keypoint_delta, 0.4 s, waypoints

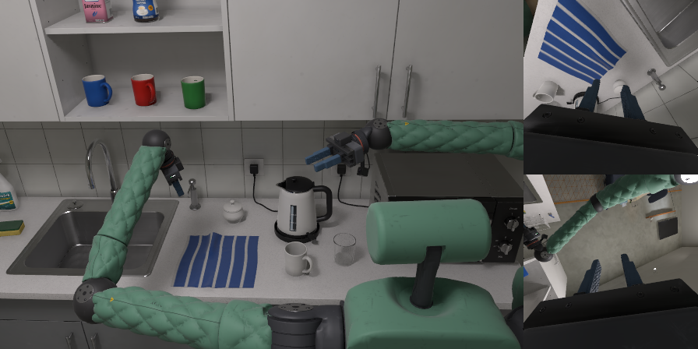R 122 587 1107, -89 19 -41, 42 -2 -91, 37. L -311 817 1385, 17 95 27, -44 -17 88, 38. Camera 2027, -1 49 87, 100 3 0

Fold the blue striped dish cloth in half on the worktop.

R482536515494487541466449549 L500644523496518455456505452
